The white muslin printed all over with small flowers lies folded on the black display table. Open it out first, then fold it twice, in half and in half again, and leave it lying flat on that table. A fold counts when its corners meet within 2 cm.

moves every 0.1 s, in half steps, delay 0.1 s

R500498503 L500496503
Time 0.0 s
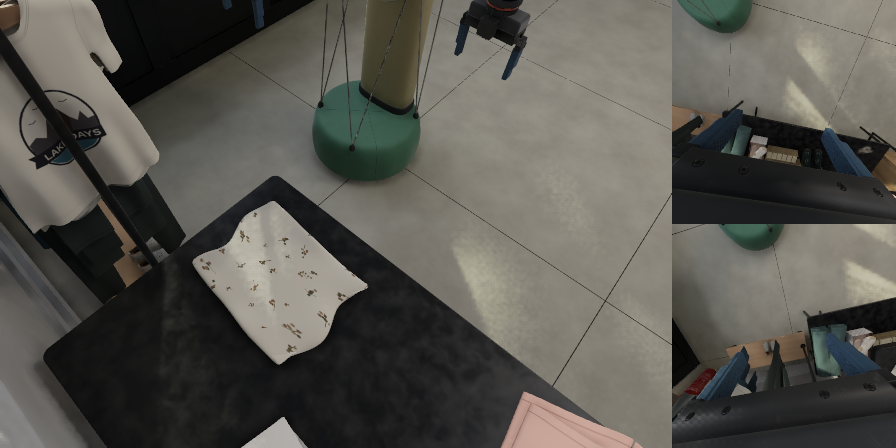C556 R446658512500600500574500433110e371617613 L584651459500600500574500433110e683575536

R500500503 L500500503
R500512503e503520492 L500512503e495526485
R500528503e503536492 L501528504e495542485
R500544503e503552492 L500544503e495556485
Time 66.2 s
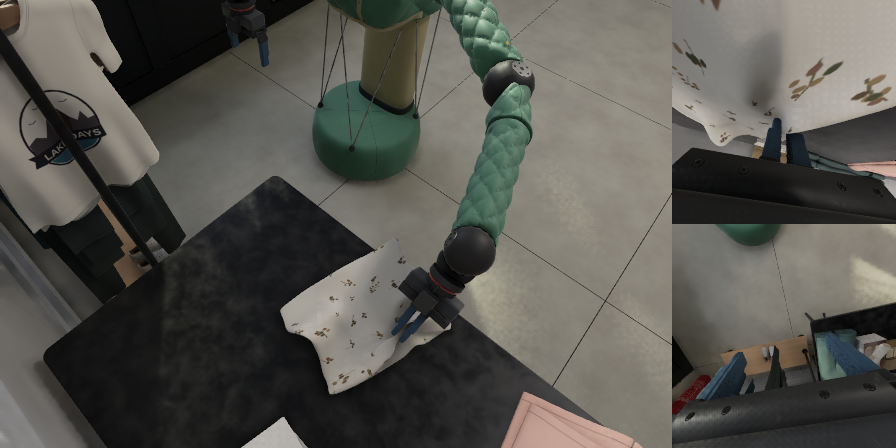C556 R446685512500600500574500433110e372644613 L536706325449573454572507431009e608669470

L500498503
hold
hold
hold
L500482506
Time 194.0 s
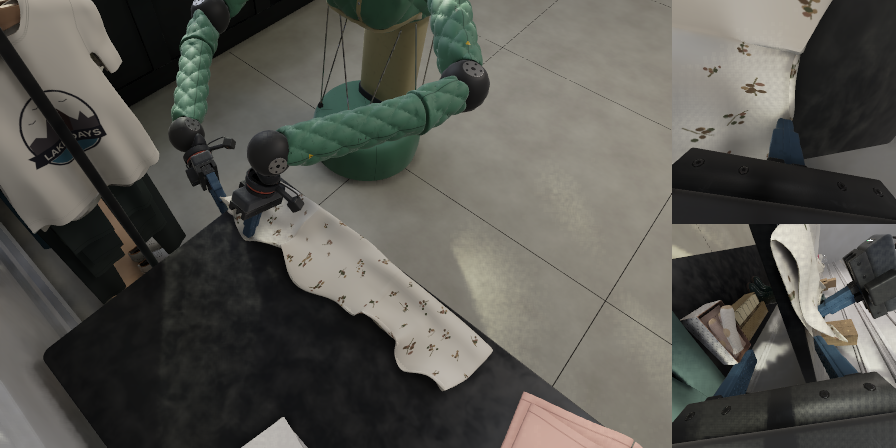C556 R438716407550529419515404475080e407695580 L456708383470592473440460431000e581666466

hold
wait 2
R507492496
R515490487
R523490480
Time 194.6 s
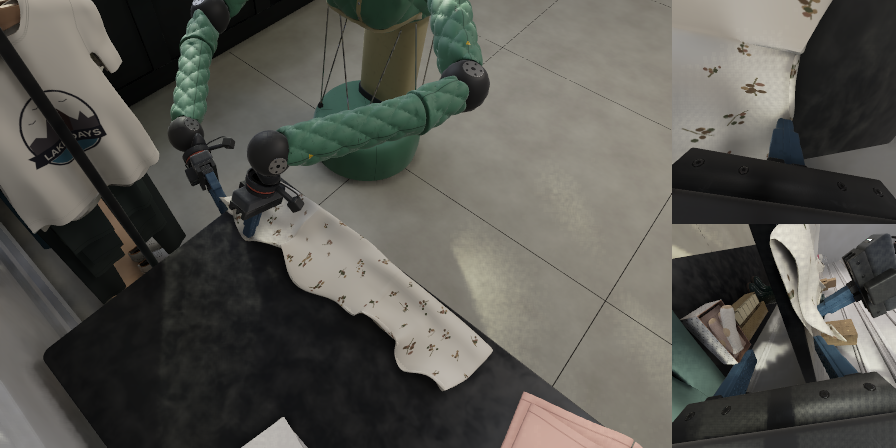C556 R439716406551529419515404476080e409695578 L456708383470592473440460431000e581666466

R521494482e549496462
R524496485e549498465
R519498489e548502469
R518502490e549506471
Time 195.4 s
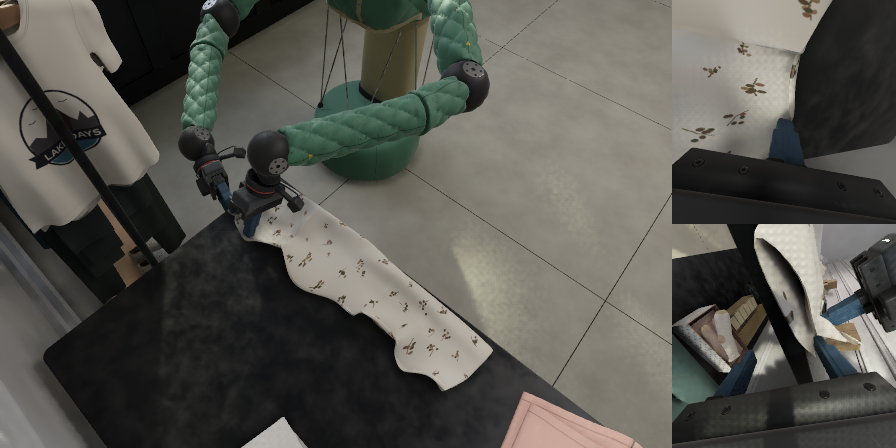C556 R446718400551529419515404475080e417694573 L456708383470592473440460431000e580667466

R498500504
hold
hold
hold
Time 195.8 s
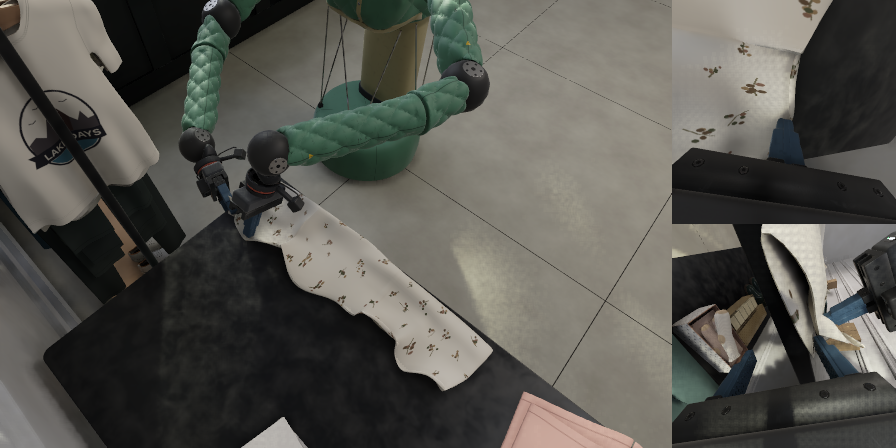C556 R446718400551528419515404476081e417695573 L457708383470592473440460431000e580667466

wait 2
L507498496
L516498491
L524498488
R501498504 L525498486
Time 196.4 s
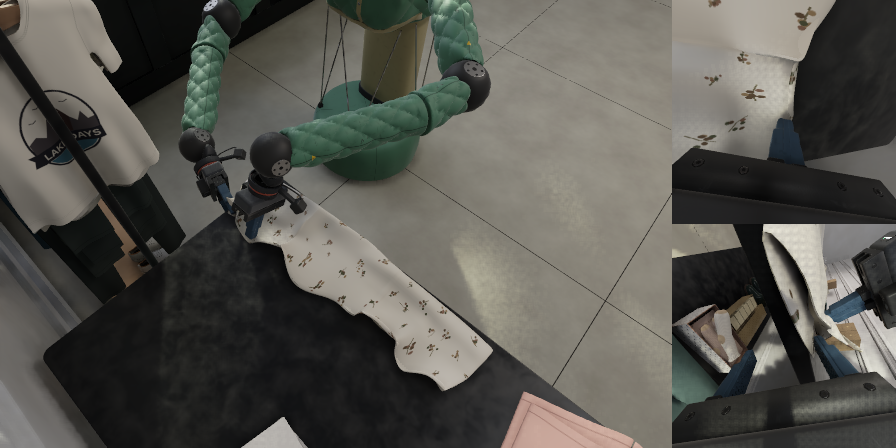C556 R446718400551528419515404476081e417695573 L459708382470592473439460431000e582667466

L528498484
L528498484
L525498483
L521498487
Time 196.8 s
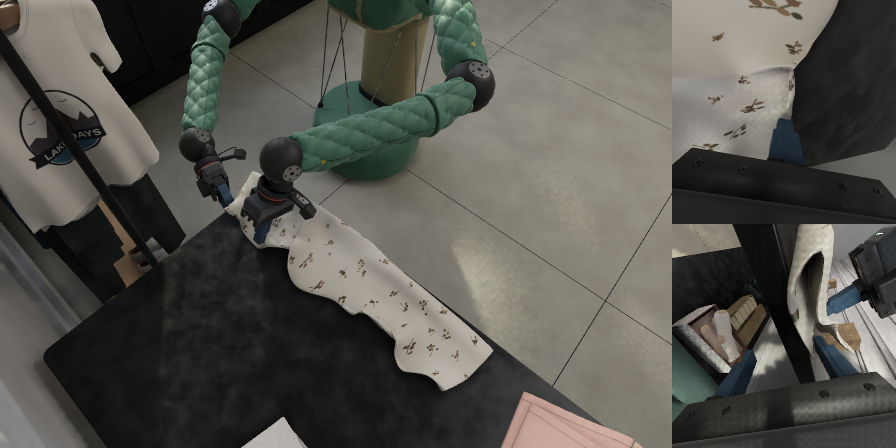C556 R446718400551528419515404476081e417695573 L464708378470592473440460431000e584667466

hold
hold
L501498502
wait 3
L504498507
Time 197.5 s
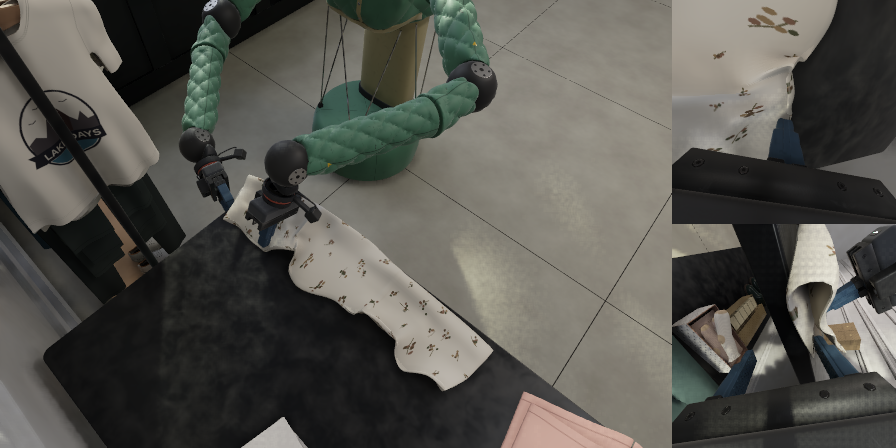C556 R446718400551528419515404476081e417695573 L465708377470592473440460431000e585667466

L503498513
L505498515
L505496515
L504492510e490500501
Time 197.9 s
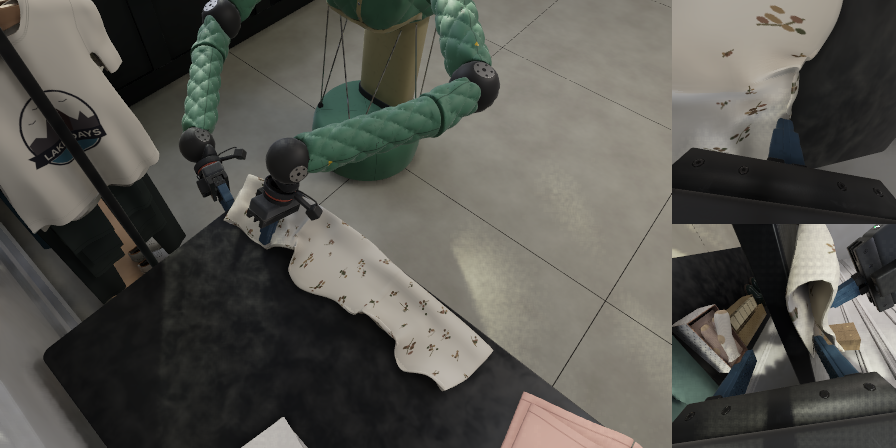C556 R446718400550528418515404476081e417695573 L466708379470591473440460431000e587667466

L502486506
L501476502
L503468500
L507456499
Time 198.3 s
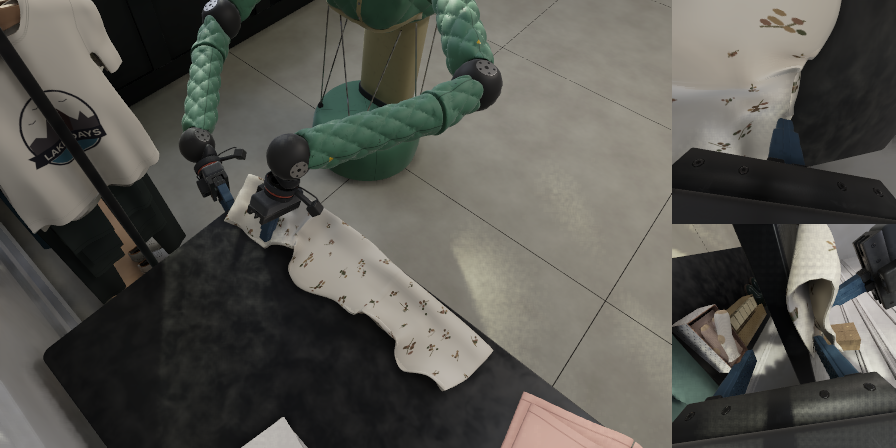C556 R446718400551528419515404476081e417695573 L466704379470592473439460431000e588665466

L510452499
L507466502
hold
L500496503
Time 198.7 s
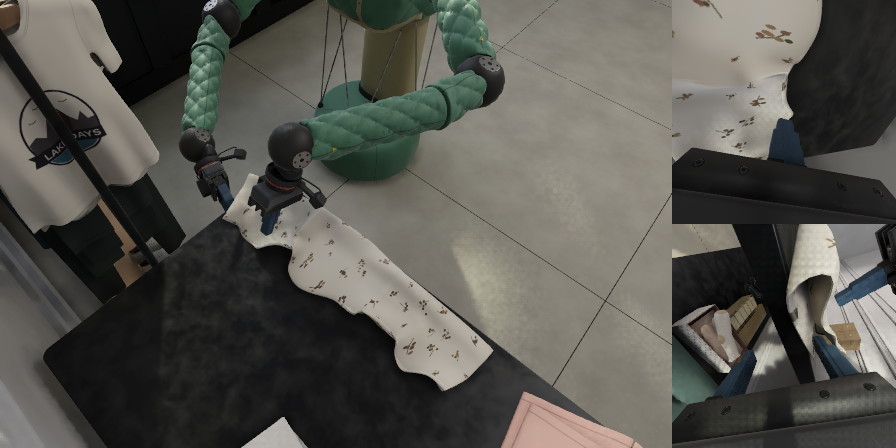C556 R446718400550528419515404476081e417695573 L468698379470592473440460431000e588663466

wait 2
R500494503
R500490506
R496490511
R490490519
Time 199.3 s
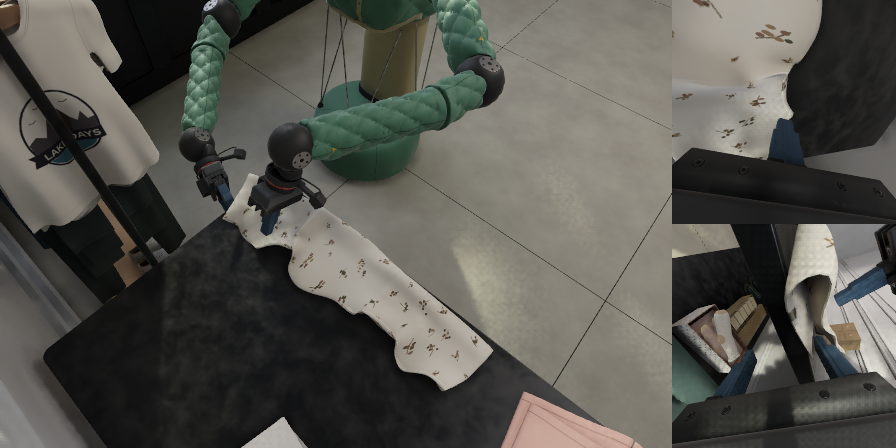C556 R446718400551529419515404476080e416694573 L468699379470592473440460431000e588663466

R485490526
R482492531
R483496533
R481500533 L500496503
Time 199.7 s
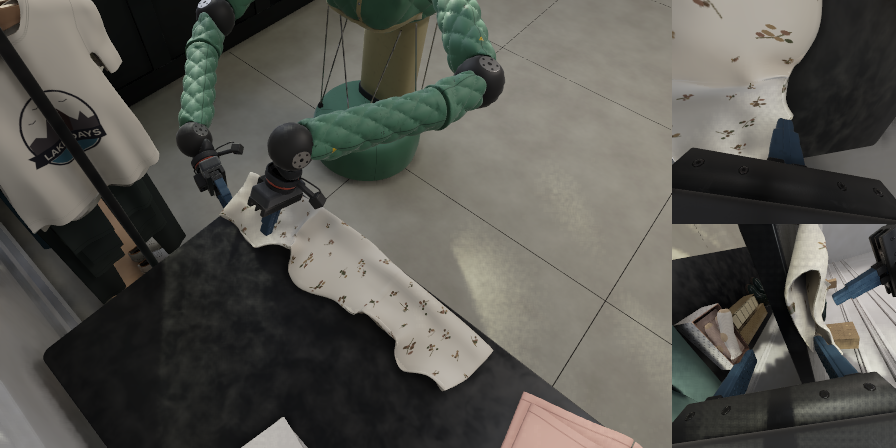C556 R443717405550529419515404475080e409695578 L468698379470592473440460431000e588663466

R481500533
R479500531e491512513
R484498530e492510509
R485496526e497510505
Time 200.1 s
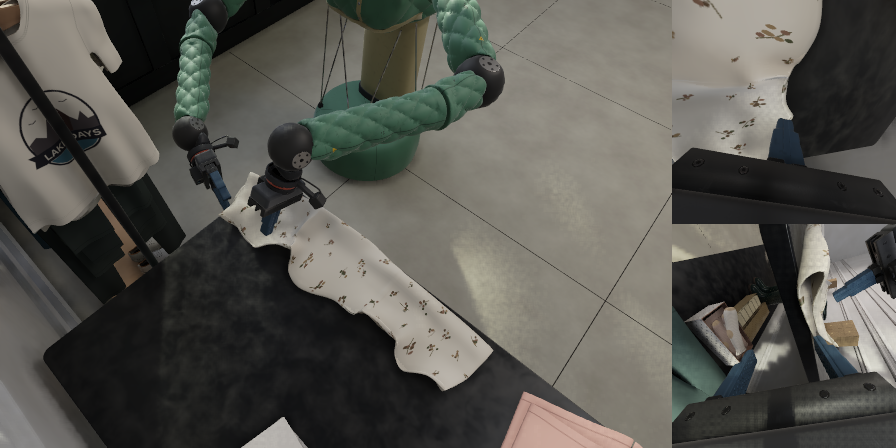C556 R439718411550529418515404475080e403696584 L468698379470592473440460431000e588663466

R493496517
hold
R503494503
hold
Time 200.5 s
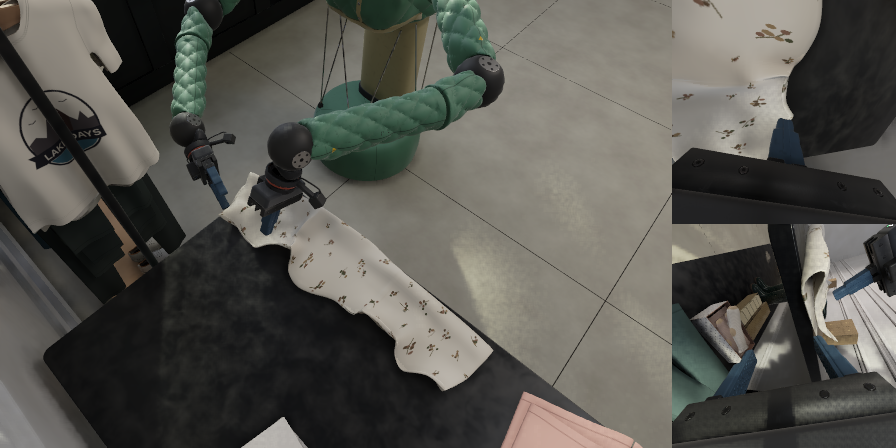C556 R438718413550529419515404475080e401696585 L468698379470592473440460431000e588663466

R501494502 L497496503
R506490489 L484498506508500491500
R512486477 L471502506516500481500
R517486467 L461504510520500477500
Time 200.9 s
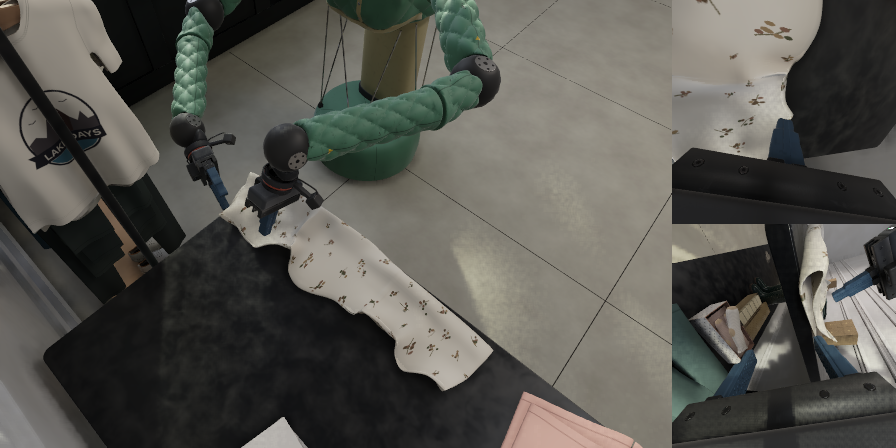C556 R439717411551529419516404476080e404696583 L465699379476594478437467429000e581662465

R517488467 L467504508522500476500
R522490470 L474504509522500476500e373484509
R522492476 L479506510522500476500e373482515
R520496483 L487508509519500479500
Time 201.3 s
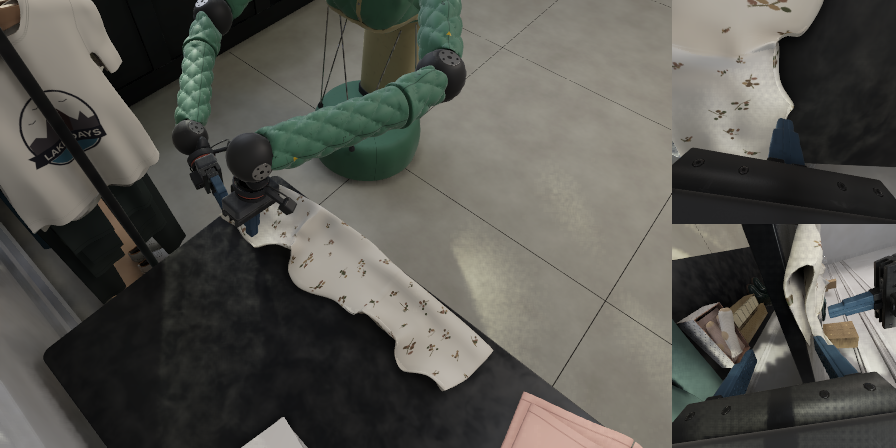C556 R443717404551529419515404475080e412695576 L459701380492599493434490426000e561658466

R516498488 L489512509516500481500
R510500494 L495518510514500485500
R507502499 L499522508509500489500
R501502502 L502524506505500493500
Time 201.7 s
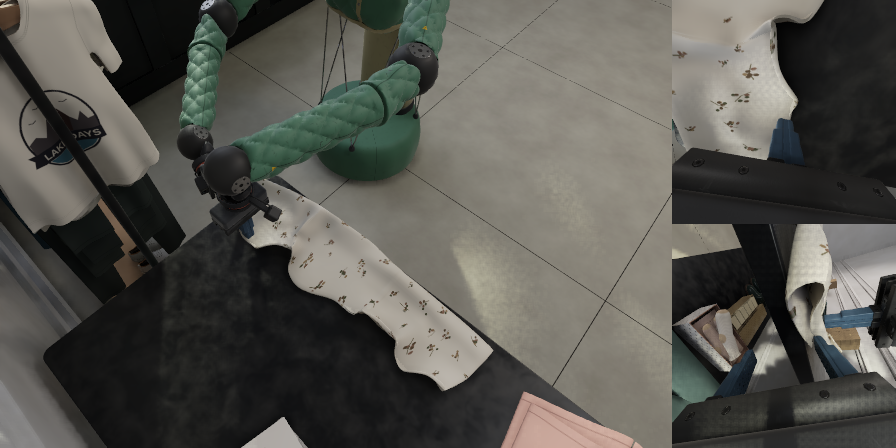C556 R445718401551529419515404475080e415695574 L458706381502600504433504426000e548658469

R503502503 L501520504
R501500504 L501512504
hold
hold
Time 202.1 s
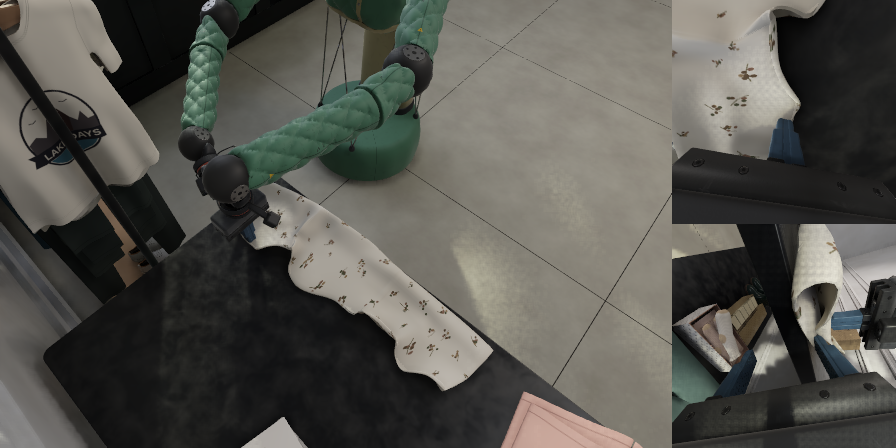C556 R445718401550529419515404476081e416696574 L458709381504600504433506426000e547659469

hold
R497500503 L505500509
R495498504 L509500516
R495498504 L513498518
R494500505 L514498519
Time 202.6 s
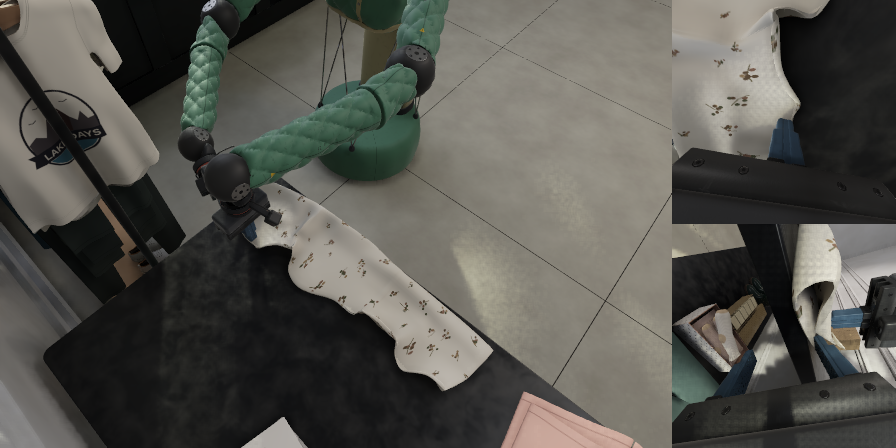C556 R445718401551528419515404476081e416696574 L459709383504600504433505426000e551660468

L513500521
R494498505 L513498521
L511498519
R493500504 L510498518
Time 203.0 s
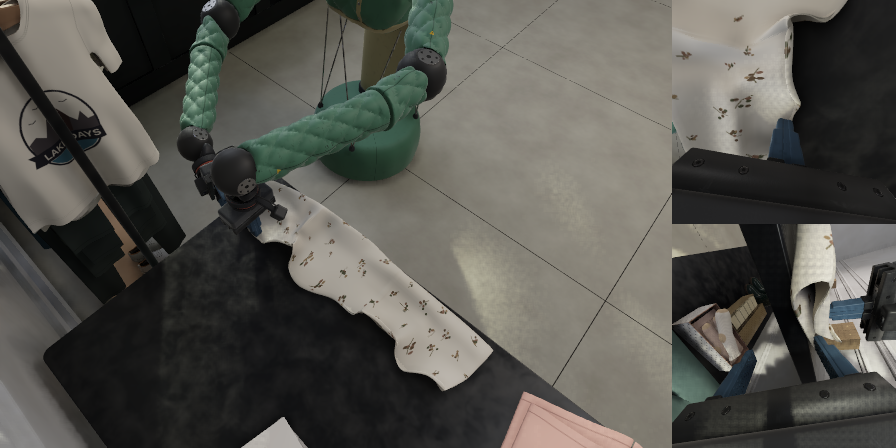C556 R444718401551528419515404476080e416696574 L461709386504600504433505426000e557661467

L508498512
hold
hold
hold
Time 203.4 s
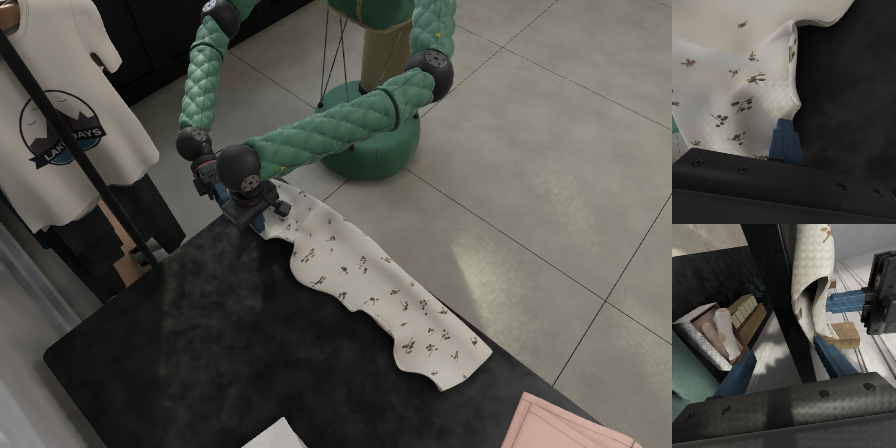C556 R444718401551528419515404476081e416696574 L462709387504600504433505426000e559661467

hold
L496498511
L493498517
L490498519
R498498504 L490498516
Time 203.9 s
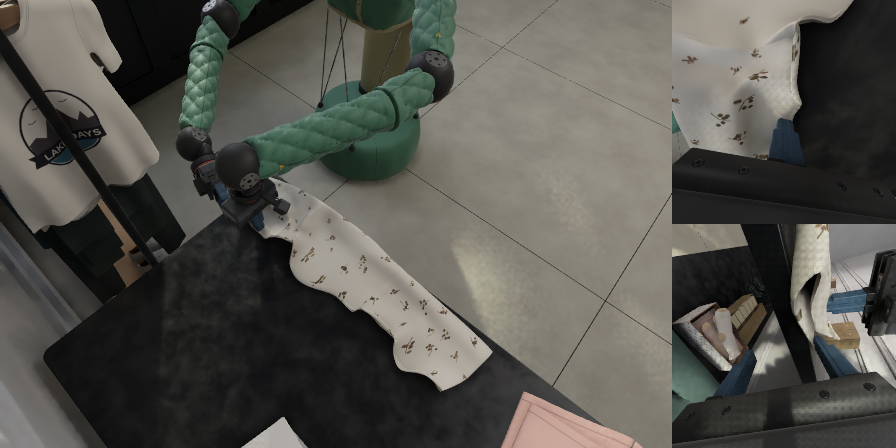C556 R444718401551528419515404476081e416696574 L461709389504600504433505426000e559661467

R498494504 L492500512
R498490507 L497500508
R495490512
R489492520e500498500
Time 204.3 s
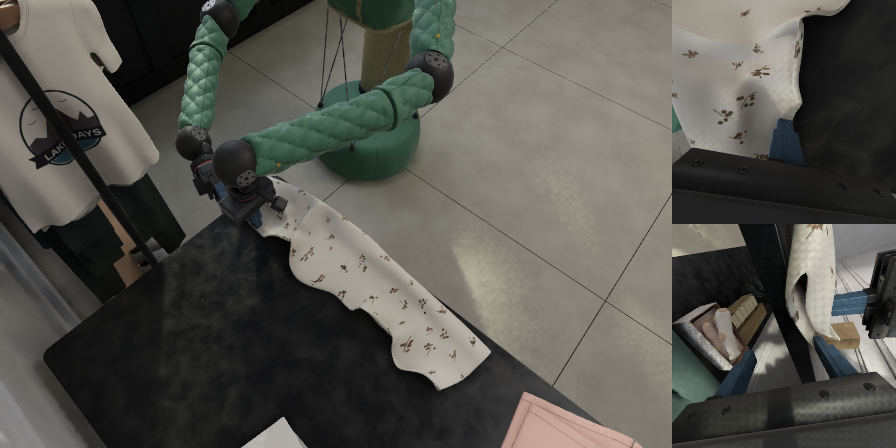C556 R443718402550529419515404476080e415695574 L460709390504600504433505426000e559662467

R484492527
R481494530
R482498534
R483498536 L500498503
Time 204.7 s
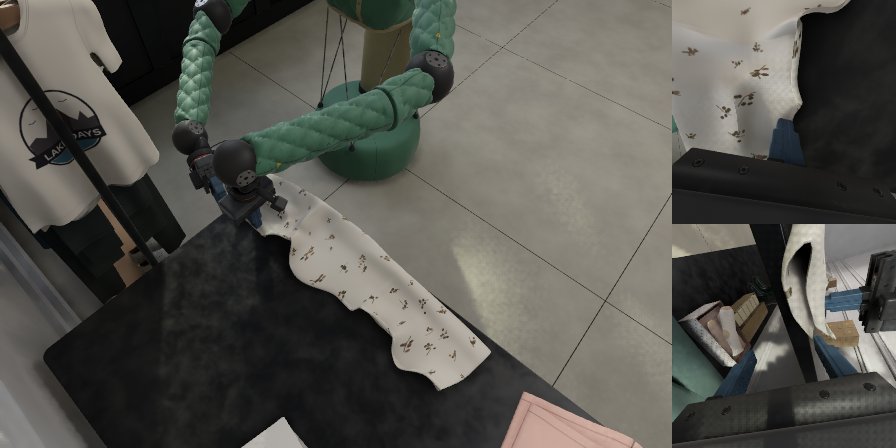C556 R440718407550529419515404475080e408696580 L460709390504600504433505426000e559661467

R483498533 L500494503
R488498529 L500488503498500501500
R494498518 L503476500489500509500
L505462496479500518500e537496494
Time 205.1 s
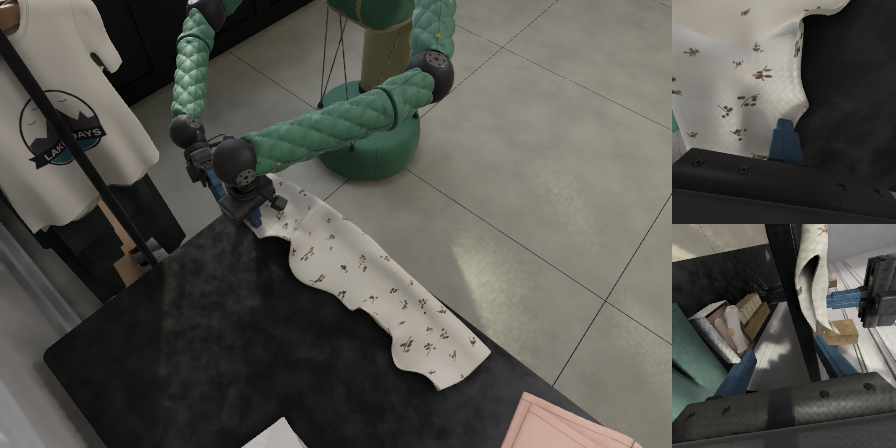C556 R437718412550529419515404475080e402697584 L460707390502600502433502426000e561661466

L512450492474500525500
L512446492474500525500
R500494503 L509462495483500517500
hold
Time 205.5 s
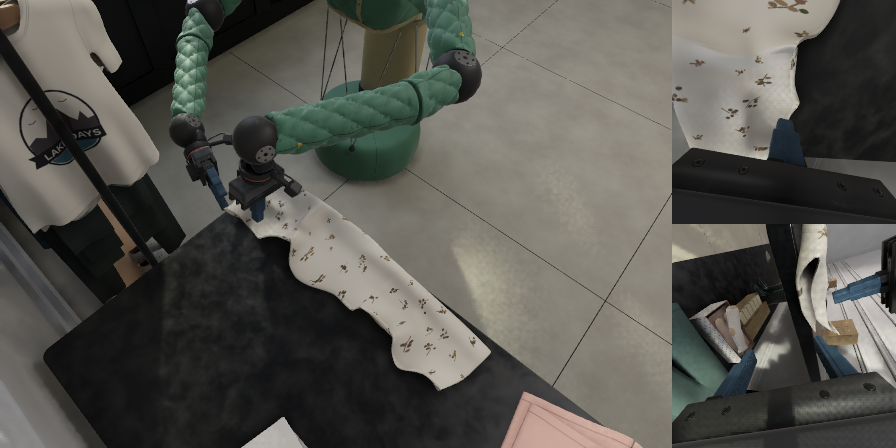C556 R437718413550529419516404475080e402697585 L462698388486598485435480427000e576659465

R498498501 L497496503
hold
R502492506499498498483 L504492499
R515484511496488498500 L527478476
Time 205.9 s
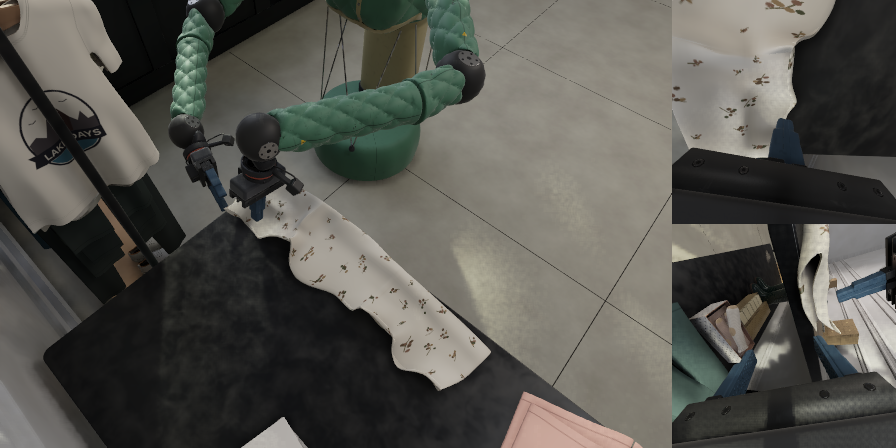C556 R437718412551529419515404476080e402697584 L462698388486598485435479427000e576659465

R523476517493478495461 L550464451499500498510
R532474515492476494500e543520473 L561466436500500497506
R533472511493480495484e542512475 L560480432499500493517
R529476506495488497500e534504476 L557494432498500483500
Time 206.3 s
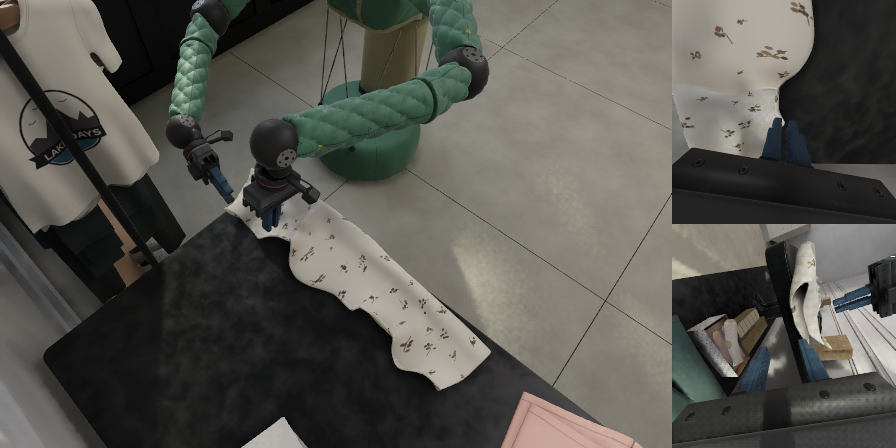C556 R443714415563523426515403482026e406700583 L473693376488598485434481427002e577657465

R521480506e525502481 L557504435499498472529
R513486502e523498480 L550512438500498466500
R510490499500500500496e527500476 L550518441497498463513
R510494494 L540524457498498464500
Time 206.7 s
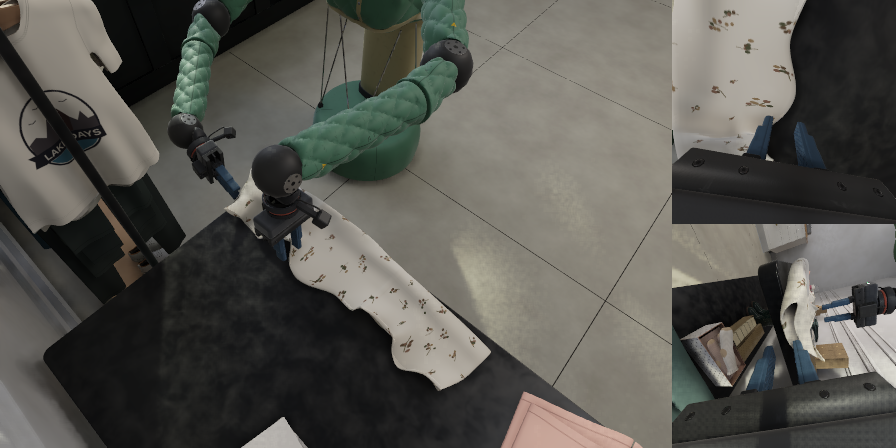C556 R446712414565522427515402484022e407700582 L484696362509599485432495427044e563653466

R512492492500500500496 L530528474499498469500
R513492494 L516536491499498480500
R510494496500500500492 L507542502498500491500
R506492498 L504540505497500497500
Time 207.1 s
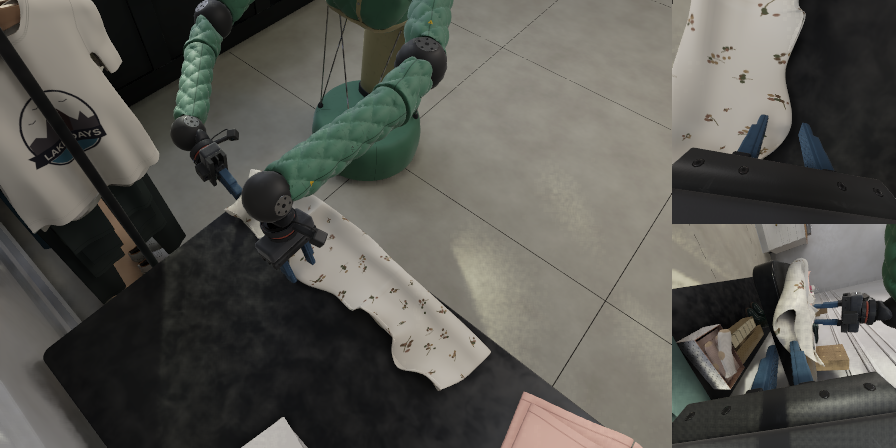C556 R449712412565522428515402484010e409700580 L489704358523596486433505426044e554654468

R503490500500500500495 L500528506499500498491
R500488503498500501495 L499514508
R501492502 L504502510500500500482
L506500510
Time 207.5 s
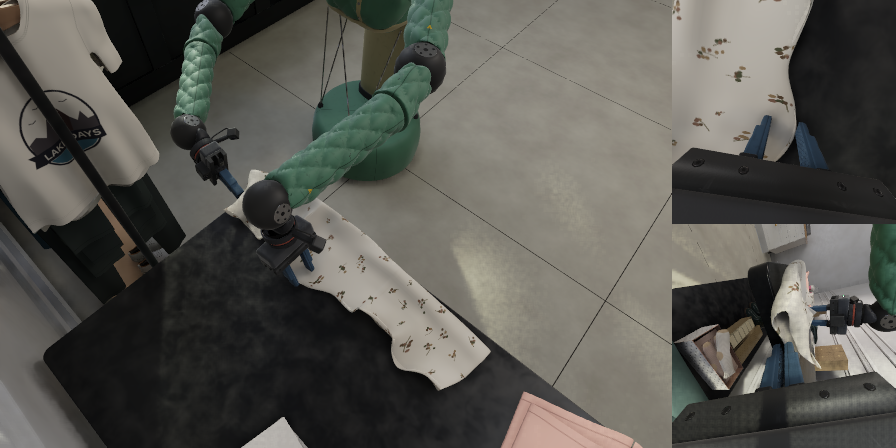C556 R448710412565522427515402484004e409699580 L488708358524596485433505426026e554656467

L506502510500500500490
R500498503500500500490 L508500512500500500490
L508500512498500501492
L508500509
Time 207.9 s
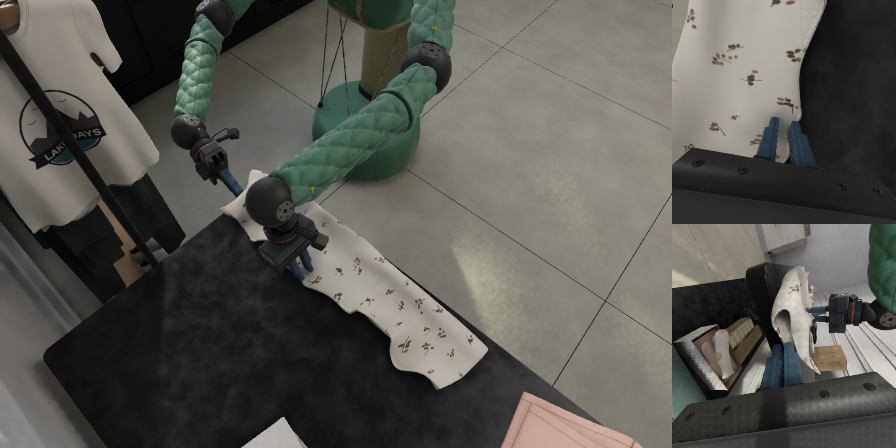C556 R449710412565521427515402485003e410699579 L490708360524596485433505426008e558657467

L508502509500500500495
L506502510
L506500510
hold
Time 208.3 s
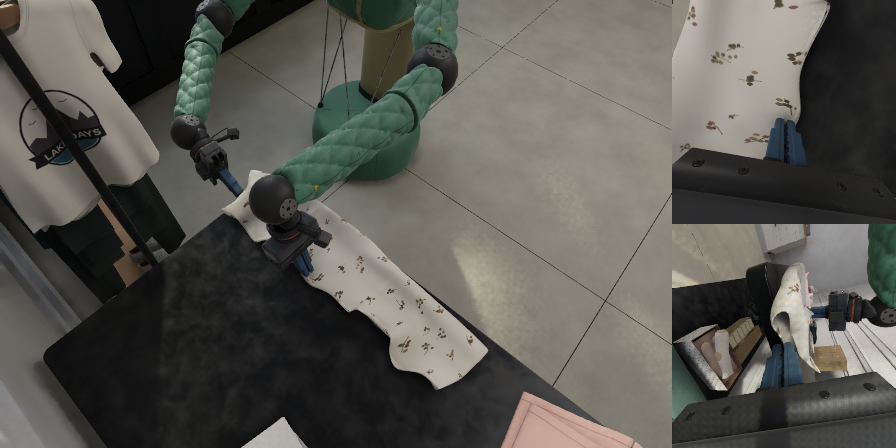C556 R449710412565521427515402485003e410699579 L491708361524596485433505426003e561657466

hold
hold
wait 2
L505484506
Re521502484 L507468508e474490504
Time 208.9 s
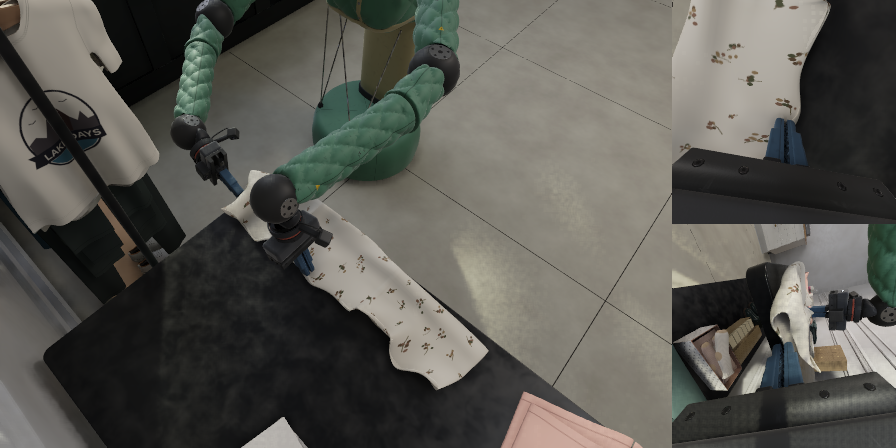C556 R449710412565521428515402484003e410699579 L491707361524596485433505426003e562657466

L510452512e483482502
L510444518
L518448527
L525460532
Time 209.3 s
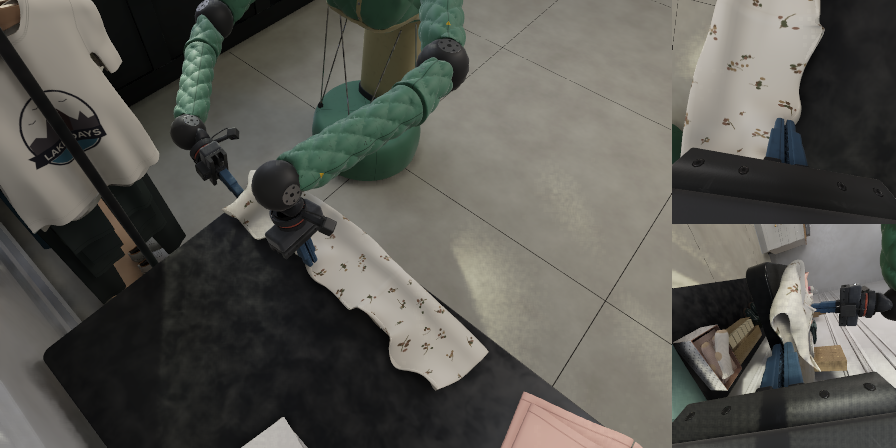C556 R449710412565521427515402485003e410699579 L494698364524596484433505426002e568652466

L529476533
L526486530
L517494522
hold
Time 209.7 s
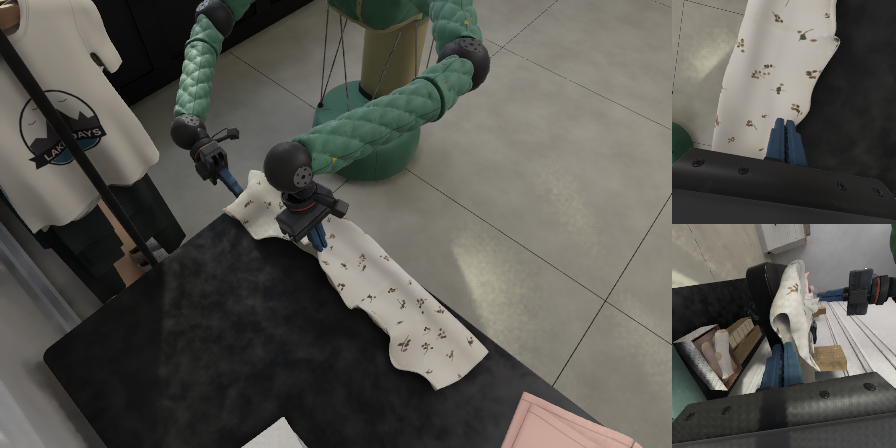C556 R449710412565521427515402484003e410699580 L498695369524596484433505426002e578652465

hold
hold
hold
hold
L503496503
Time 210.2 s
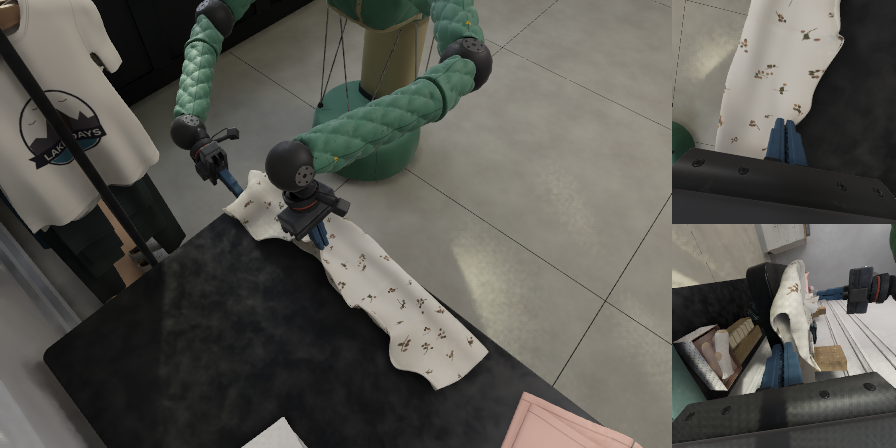C556 R449710412565521428515402485003e410699579 L499695369524596485433505426002e578652466

hold
L501496502
hold
L500496503
L501496502
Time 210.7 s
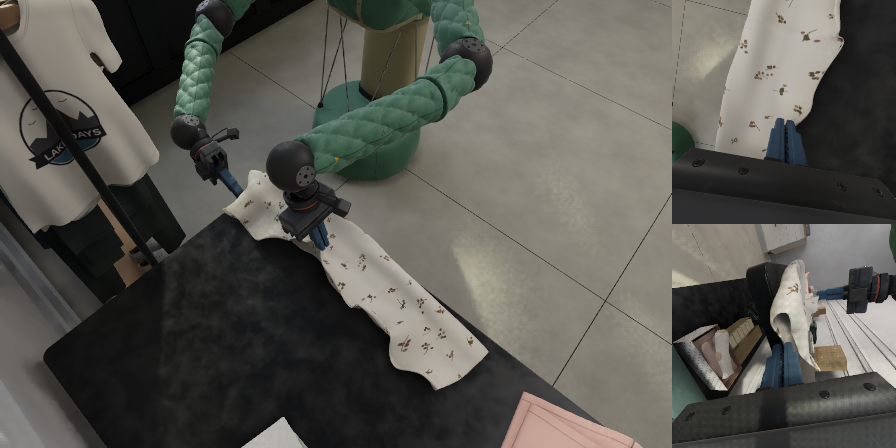C556 R449710412565521428515402485003e410699579 L499695369524596485433505426002e578652466

L508494493
L515494484
L521492479
L524492476
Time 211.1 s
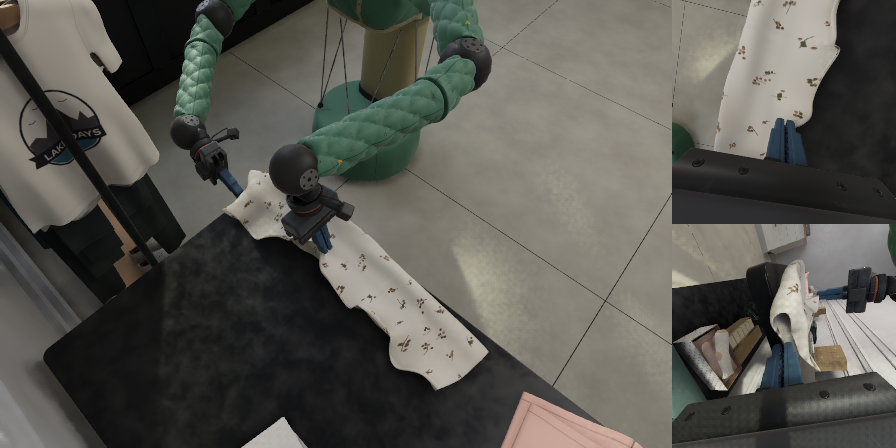C556 R449710412565521427515402484003e410699579 L501695366524596485433505426002e577652466

L523492478
L520492480
L511494491
L504494499
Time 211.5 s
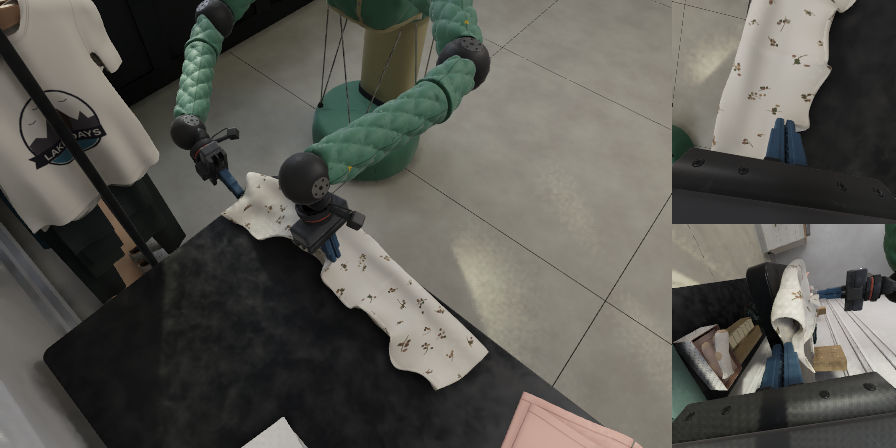C556 R449710412565521428515402485003e410699580 L505694361524596485433505426002e576652466

hold
hold
hold
hold
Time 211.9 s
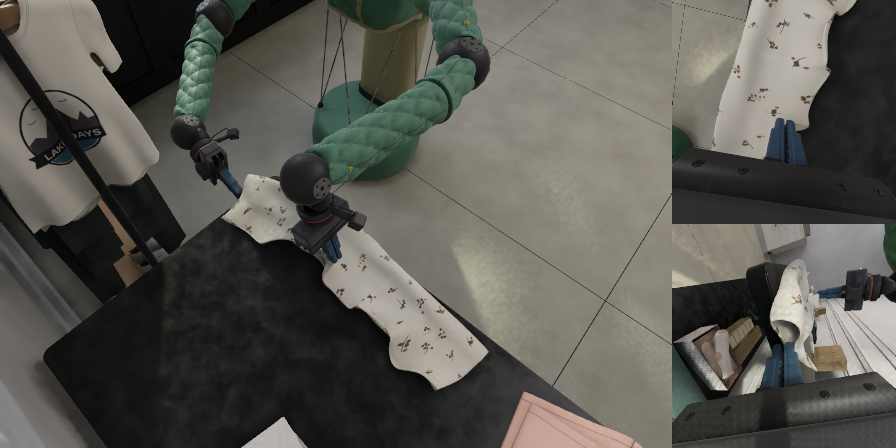C556 R449710412565521428515402485003e410699580 L505694361524596485433505426002e576652466

L497496503
hold
hold
hold
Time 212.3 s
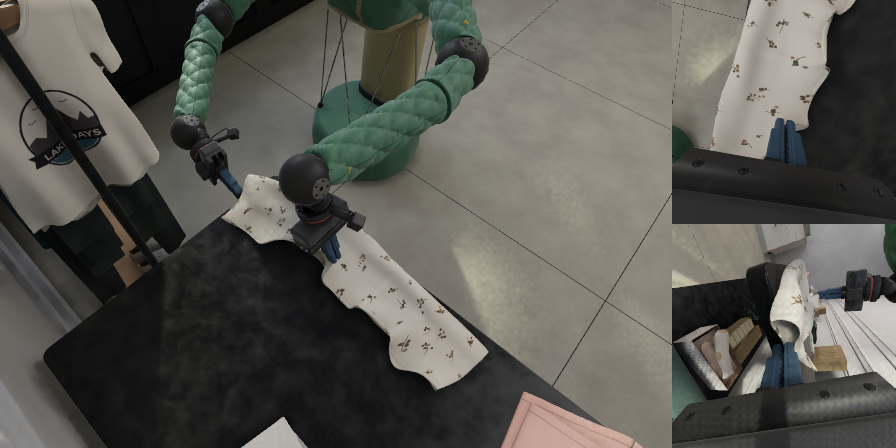C556 R449710412565521428515402485003e410699579 L505694361524596485433505426002e576652466

hold
L491498513e467502499
L481502521
L473508526
L470516526
L468524518
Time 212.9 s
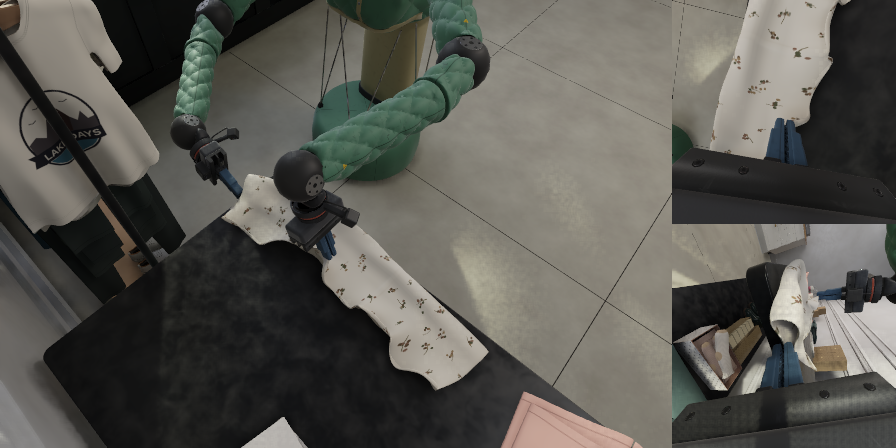C556 R449710412565521427515402484003e410699579 L501696365524596485433505426002e576652466

L471528506
L475534498
L479534491
L484528490
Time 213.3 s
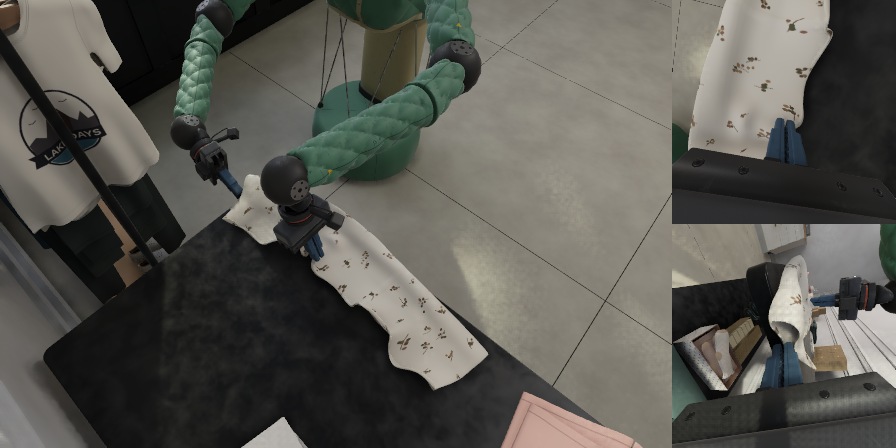C556 R449710412565521428515402484003e410699579 L495703365524596485433505426002e569655466

L489520494498500501514
L496510498
hold
R501498502 L500496503
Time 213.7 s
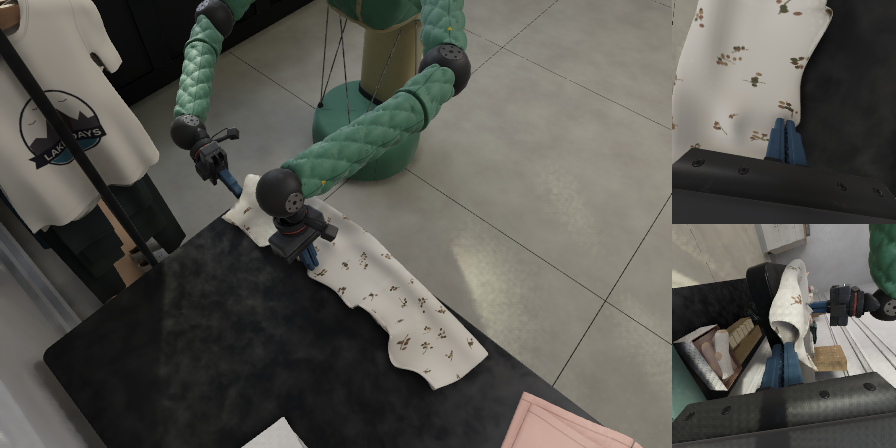C556 R449710412565521427515402484003e410699579 L493707363524596485433505426016e567657466

L500494503500500500510
L500492503
L500488503
R500498503 L500478506
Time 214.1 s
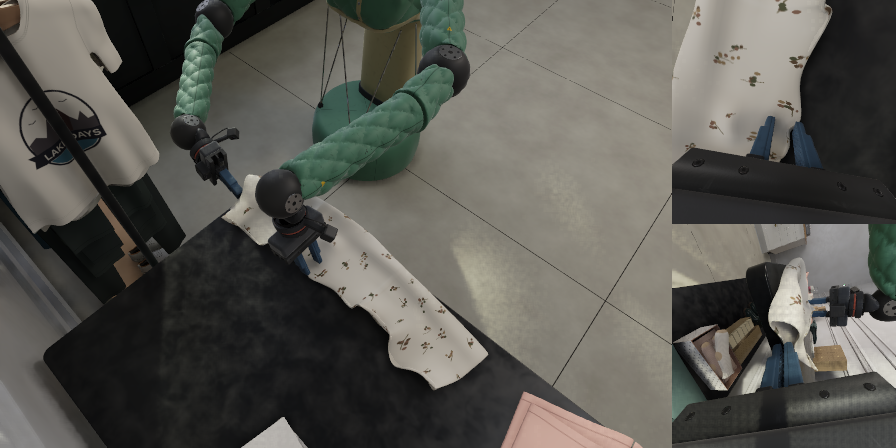C556 R449710412565521427515402484003e410699579 L493707363524596485433505426026e567656466

L498468507500500500506
L497456508
L496450511500498500504
L495454515500492503500e469484503
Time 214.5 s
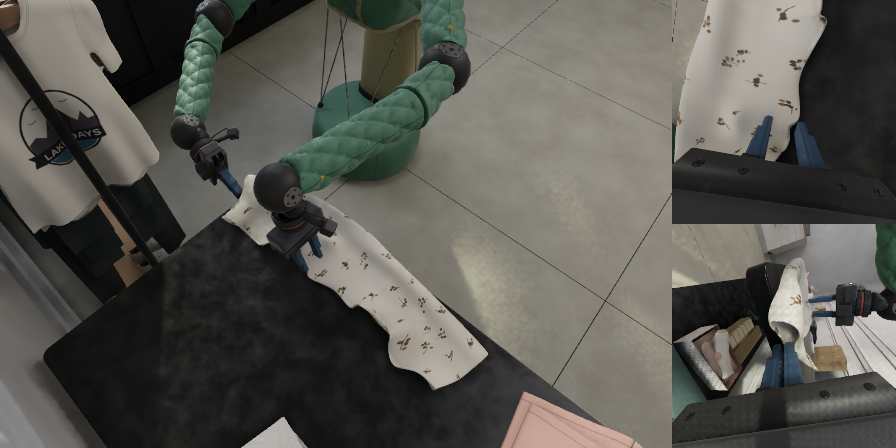C556 R449710412565521428515402484003e410699579 L493701364524596485433505426036e567654466

L494464518498482507500
L495476515498472510500
R501498502 L496488514498466513503
L496496511499464514500
